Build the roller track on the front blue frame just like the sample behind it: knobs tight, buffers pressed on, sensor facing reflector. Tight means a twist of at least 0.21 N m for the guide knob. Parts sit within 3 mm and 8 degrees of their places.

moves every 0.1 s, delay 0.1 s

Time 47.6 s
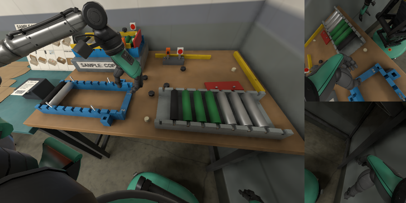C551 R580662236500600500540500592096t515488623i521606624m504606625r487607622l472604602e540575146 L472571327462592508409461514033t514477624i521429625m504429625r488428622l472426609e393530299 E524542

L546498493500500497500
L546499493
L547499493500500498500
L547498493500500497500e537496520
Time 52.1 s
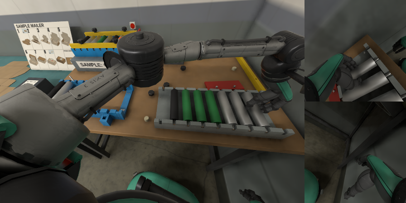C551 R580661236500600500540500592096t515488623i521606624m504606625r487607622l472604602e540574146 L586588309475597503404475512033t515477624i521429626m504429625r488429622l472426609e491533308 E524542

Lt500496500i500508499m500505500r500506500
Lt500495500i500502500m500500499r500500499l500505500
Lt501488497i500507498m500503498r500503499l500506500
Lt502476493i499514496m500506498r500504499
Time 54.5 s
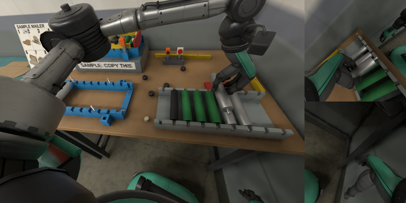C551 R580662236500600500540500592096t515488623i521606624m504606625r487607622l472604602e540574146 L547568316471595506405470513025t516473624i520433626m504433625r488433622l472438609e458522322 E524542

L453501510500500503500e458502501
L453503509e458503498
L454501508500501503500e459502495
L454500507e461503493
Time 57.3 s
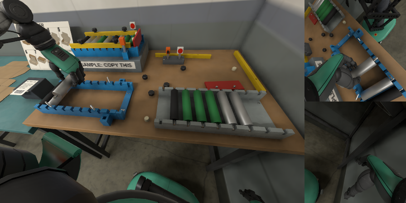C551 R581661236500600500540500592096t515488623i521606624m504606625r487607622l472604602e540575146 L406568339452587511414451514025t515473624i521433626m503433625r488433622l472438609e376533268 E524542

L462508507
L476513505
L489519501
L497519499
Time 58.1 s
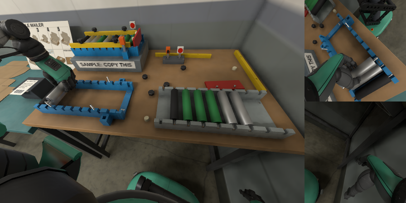C551 R580661236500600500540500592096t515488623i521606624m504606625r487607622l472604602e540574146 L392578341450586512416449515025t514473624i521433626m503433625r488432622l472438609e375532263 E524542

hold
hold
L501501499
L502503499
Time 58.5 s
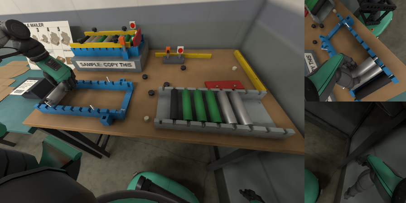C551 R580661236500600500540500592096t515488623i521606624m504606625r487607622l472604602e540574146 L392578341450586512415449515025t515473624i521433626m504433625r488433622l473438609e375532263 E524542

L503504499501500501500
L503504499
L502504499
L501504499
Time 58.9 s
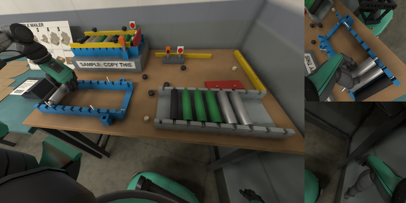C551 R580661236500600500540500592096t515488623i521606624m504606625r487607622l472604602e540574146 L393581341449585512416448514025t515473624i521433626m504433625r488433622l473438609e375532263 E524542

L500504499
L500504500
L501504500
L501504500
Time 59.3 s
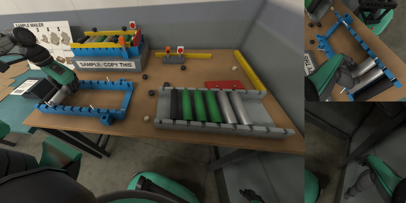C551 R580661236500600500540500592096t515488623i521606624m504606625r487607622l472604602e540574146 L393583340449585512416448514025t515473624i521433626m504433625r488433622l473438609e375532262 E524542

L501504500
L500505500e500504500
L500505500
L500504500
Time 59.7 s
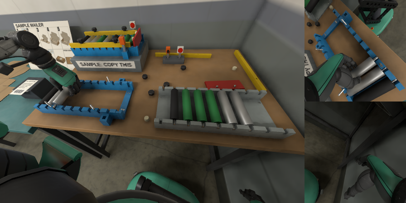C551 R580661236500600500540500592096t515488623i521606624m504606625r487607622l472604602e540574145 L393585340449585512416448514025t515473624i521433626m504433625r488433622l473438609e375533263 E524542

L500504499
L500504499l499500500
L501504500
L501504500
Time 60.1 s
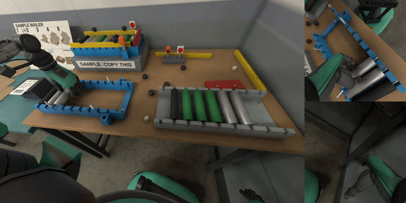C551 R580661236500600500540500592096t515488623i521606624m504606625r487607622l472604602e540574145 L393587340449585512416448514025t515473624i521433626m504433625r488433622l472438609e375533262 E524542

hold
L500499500
hold
hold
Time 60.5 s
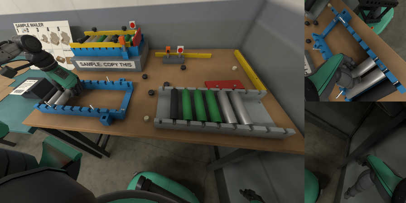C551 R580661236500600500540500592096t515488623i521606624m504606625r487607622l472604602e540574145 L393587340449585512416448514025t515473624i521433626m504433625r488433622l472438609e375533262 E524542

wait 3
L501500500t501481494i499512497m500505498r500503499
L502500499t500497500i500502500m500501500r500501500
L503499499t500501500i500499500m500499500r500499500l500499500
L504496499t500501500i500498500m500498500r500498500l500498500
L507490499t500500499i500498500m500497500r500497500l500497500
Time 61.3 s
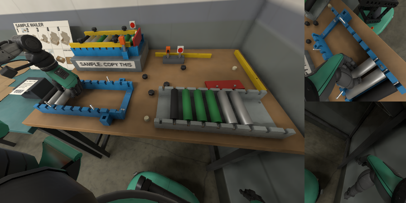C551 R580661236500600500540500592096t515488623i521606624m504606625r487607622l472604602e540574145 L394587340449585512416448514028t515476625i521433626m504433626r488433622l472438609e375533262 E524542

L511482498t500501500i500498500m500497500r500497500l500497500
L519475497t500503500m500498500l500495500
L527471496500499499500t500502500l500492500
L533474495m500501500
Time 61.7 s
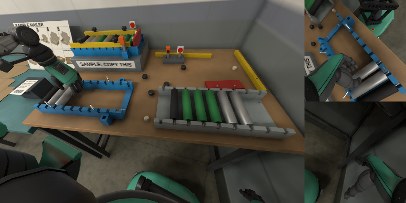C551 R580661236500600500540500592096t515488623i521606624m504606625r487607622l472604602e540574146 L399580339449585513416448514033t515477624i521430626m504429626r488430622l472434609e375533263 E524542

L538479494499500498500t500499500i500500499
L543486493498500495500
L547492492498499493500
L547496491499499492500
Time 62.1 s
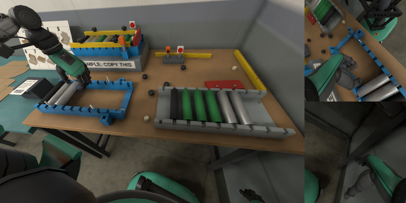C551 R580661236500600500540500592096t515488623i521606624m504606625r487607622l472604602e540574146 L415571337453587512414451514032t515477624i521430625m504430626r488429622l472428609e376532269 E524542

L547498490499500492500
L547499491498500492500
L547500492498499492500
L548500493498499492500
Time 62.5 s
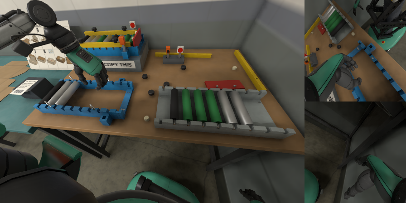C551 R580661236500600500540500592096t515488623i521606624m504606625r487607622l472604602e540574146 L437570333463592509409461515032t515477624i521429625m504430626r488429622l472428609e378531275 E524542

L548499493499499492500
L547499491499500492500
L546499491498500492500
L546498491498499492500
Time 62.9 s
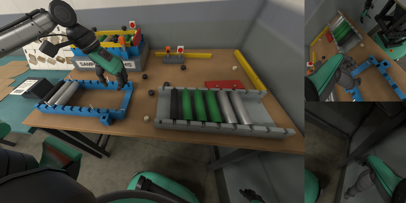C551 R580661236500600500540500592096t515488623i521606624m504606625r487607622l472604602e540574145 L458570329473596507405472515032t515477624i521429625m504430626r488429622l472428609e382531284 E524542

L547498492499499492500
L547498493499500492500e516496523
L546498493499500492500e518494523
L546498492499499492500
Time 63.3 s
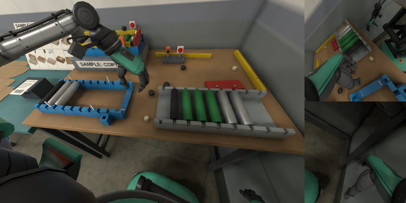C551 R580661236500600500540500592096t515488623i521606624m504606625r487607622l472604602e540574146 L479570325484599504403483515032t515477624i521429625m504430626r488429622l472428609e389530295 E524542

L547500492499499492500
L549498493499499492500
L549499493499499492500
L548500491499500492500
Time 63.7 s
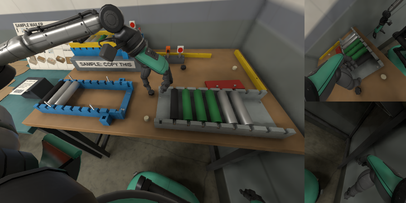C551 R580661236500600500540500592096t515488623i521606624m504606625r487607622l472604602e540574145 L500569321494600502401494514032t515477624i521429625m504430626r488429622l472428609e399529305 E524542

L547502491499500492500e527499519
L542507494499499492500
L535512496499499493500
L521521498
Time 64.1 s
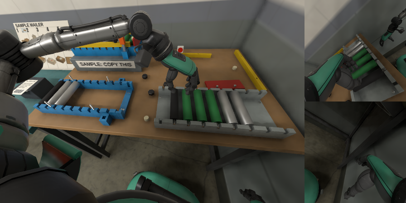C551 R580661236500600500540500592096t515488623i521606624m504606625r487607622l472604602e540574145 L520570317505600500401505513032t515477624i521429625m504430626r488429622l472428609e411529314 E524542

L508527499
L501525500
L499518500
L499510500500500499500
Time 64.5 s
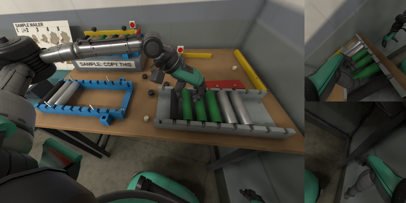C551 R580661236500600500540500592096t515488623i521606624m504606625r487607622l472604602e540574145 L526580316508600499401508513032t515477624i521429625m504430626r488429622l472428609e415533316 E524542

hold
hold
hold
L500501500
L500502500
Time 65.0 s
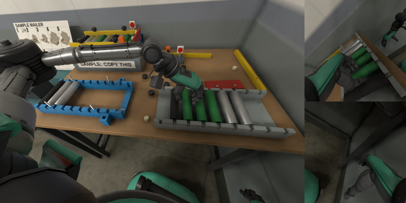C551 R580661236500600500540500592096t515488623i521606624m504606625r487607622l472604602e540574145 L526582317509600499401509513032t515477624i521429625m504430626r488429622l472428609e415534315 E524542

L499504500
L499504500
L500504500
L500505500
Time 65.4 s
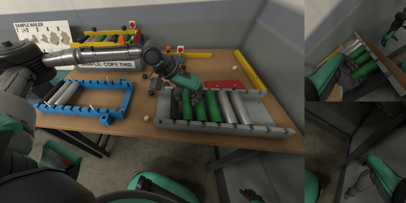C551 R580661236500600500540500592096t515488623i521606624m504606625r487607622l472604602e540574145 L526584317509600499401509513032t515477624i521429625m504430626r488429622l472428609e414535315 E524542

L500505500
L500504500
L500504500
L500505500t500502500e500498500
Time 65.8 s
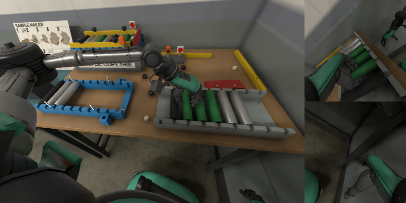C551 R580661236500600500540500592096t515488623i521606624m504606625r487607622l472604602e540574145 L526586317509600499401509513031t515475624i521429625m504430626r488429622l472428609e415536315 E524542

L500506500m500499500
L500505500500500500500t500504501m500498500
Lm500497500
L499504500500500501500
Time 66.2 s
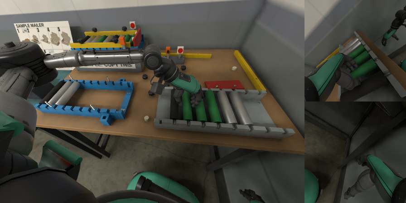C551 R580661236500600500540500592096t515488623i521606624m504606625r487607622l472604602e540574146 L527586317510599499401510513029t515475624i521429625m504432625r488429622l472428609e415535316 E524542

Lt499505501m500496501
hold
Lt500502500i500504500m500497501r500505500l500506501
Lt500501500m500498501
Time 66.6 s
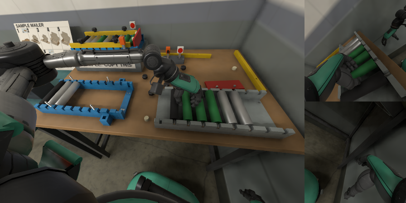C551 R580661236500600500540500592096t515488623i521606624m504606625r487607622l472604602e540574146 L526586317510600500401510513029t515475624i521429625m504431624r488429622l472428609e415535316 E524542

Li500504500r500505500
L500504500t500495499i499501499m500500501r500501500
Lt501483496i499507498m500503500r500503499
Lt503471490i499513496m500505498r500504499
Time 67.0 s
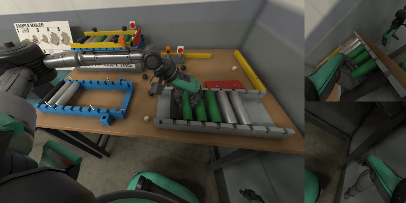C551 R580661236500600500540500592096t515488623i521606624m504606625r487607622l472604602e540574146 L527586317510600500401510513028t515474624i521432625m504432625r488433622l472433610e415535316 E524542

Lt503469488i500515496m500506498r500505498
Lt503469488i500516495m500508497
hold
Lt503470489
